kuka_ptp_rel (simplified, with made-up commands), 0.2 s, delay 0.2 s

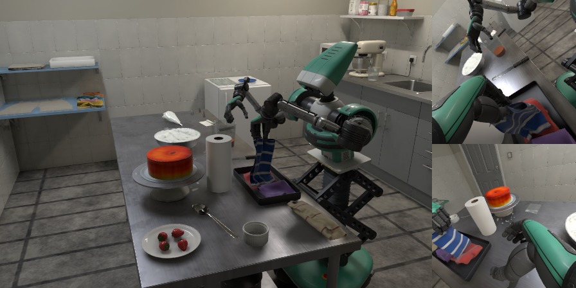R joints 20 58 23 125 100 -78 44, 430 -224 1068, -9 76 -64, 99 12 1, 66, tips 15 6 124, 21 88 125, 4 87 125, -12 88 122, -28 89 109. L joints 116 52 -83 108 124 -72 -32, 437 74 1047, 0 0 -100, 0 100 0, 0, tips 15 -39 125, 24 -50 126, 4 -48 125, -12 -47 122, -28 -49 109. Torso joints 188. Base. Camera 1143 1488 1594, -30 -89 -34, -94 33 -1

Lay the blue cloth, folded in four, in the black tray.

R: PTP_REL {A1 -0.05, A2 -0.04, A3 -0.06, A4 -0.01, A5 -0.06, A6 0.03, A7 -0.04}
R: GRIP(66.0)
L: PTP_REL {A1 -1.28, A2 -1.22, A3 -0.06, A4 0.20, A5 -1.46, A6 1.31, A7 0.83}
